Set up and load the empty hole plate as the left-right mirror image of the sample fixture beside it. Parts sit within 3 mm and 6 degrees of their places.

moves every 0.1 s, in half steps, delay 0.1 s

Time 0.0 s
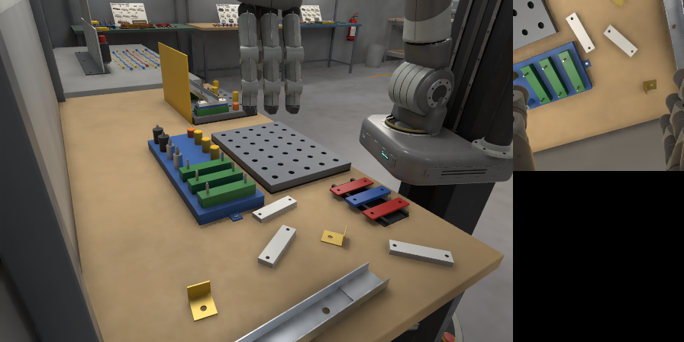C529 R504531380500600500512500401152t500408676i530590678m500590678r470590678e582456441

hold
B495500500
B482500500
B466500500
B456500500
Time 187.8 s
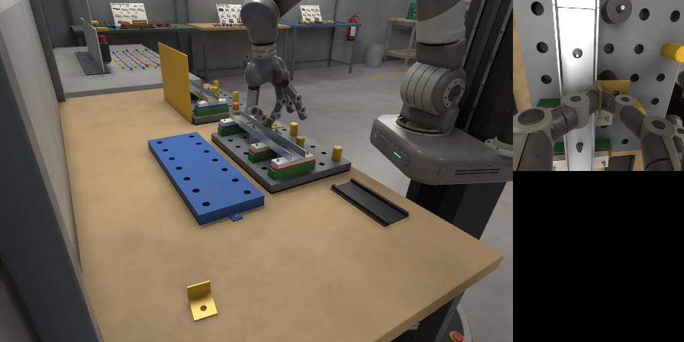C529 R511577463510599510586486548000t500491673i530595676m500506676r470595676e588456447

hold
hold
R502490500
R502478500
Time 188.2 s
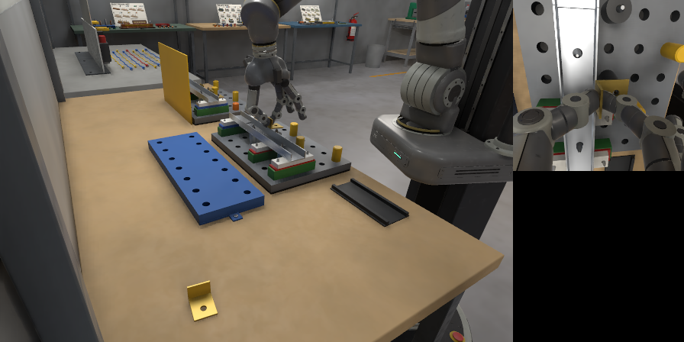C529 R512576463510599510586486548000t500491674i530595676m500507677r470595676e588456447

R500480502
hold
hold
Rt500510496m500479490
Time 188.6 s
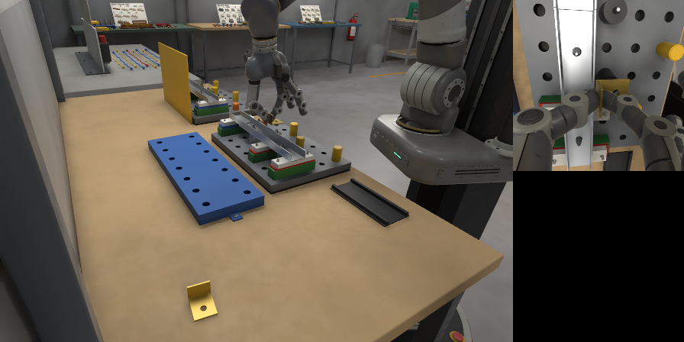C529 R512573463510599510586486548000t500490674i530595676m500509678r470595676e590455448

hold
R499502498499500498500
R499504496500500494500
R499510496499500496500
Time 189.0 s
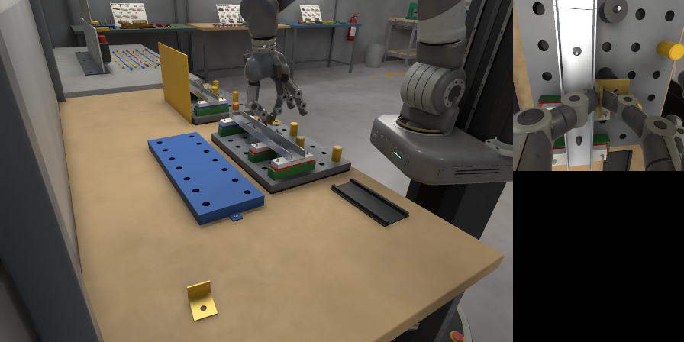C529 R512574463512599509586485549000t500489675i530595676m500509678r470595676e589456448

R500514498
R502516500
R500514500
R498510500e494502490
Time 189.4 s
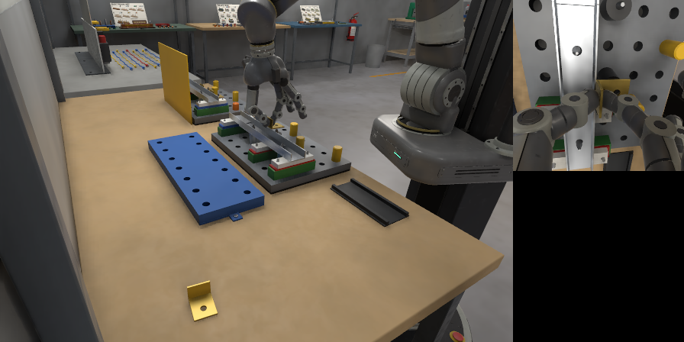C529 R512576463513599509586484549000t500490674i530595676m500510678r470595676e586457447

hold
R500510500
hold
R500506500
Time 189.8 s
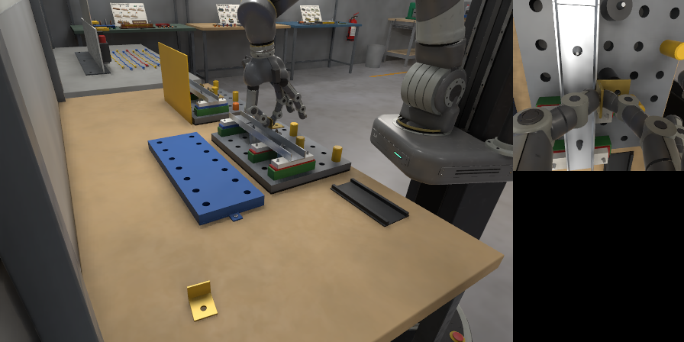C529 R512576463513599509586484549000t500490674i530595676m500510678r470595676e586457446

R498494500
R498482500
R500482500m500477488
hold
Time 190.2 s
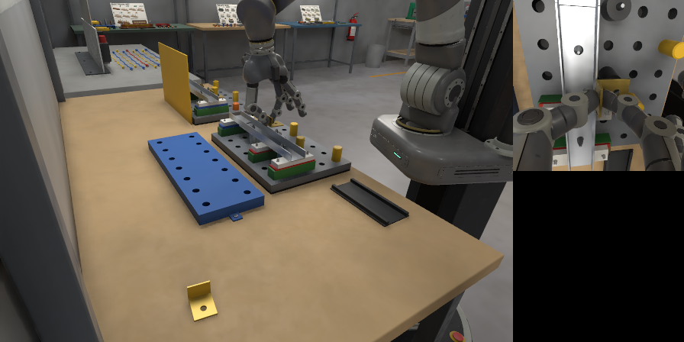C529 R511574463513599509586484549000t500489675i530595676m500510678r470595676e587456446

R500498500
hold
R500500500
R500504502
R500506502498500501500
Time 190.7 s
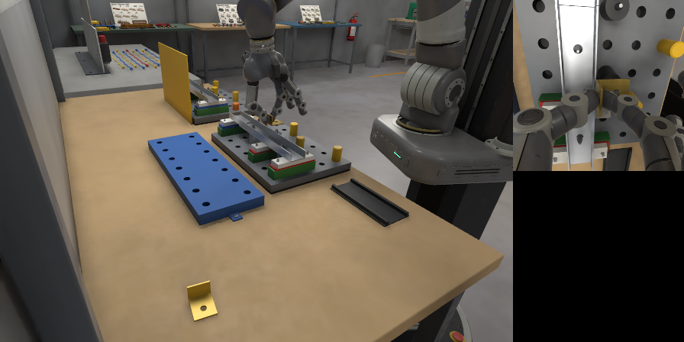C529 R511573462513599509586484549000t500489675i530595676m500509678r470595676e588456446

R501510502
R502512500
R500514500
R500512500
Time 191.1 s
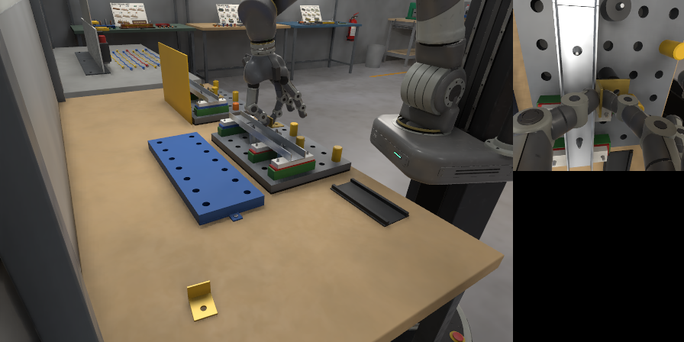C529 R511576463513599508586485549000t500489675i530595676m500509678r470595676e587456446

hold
hold
R500492500
R502478500
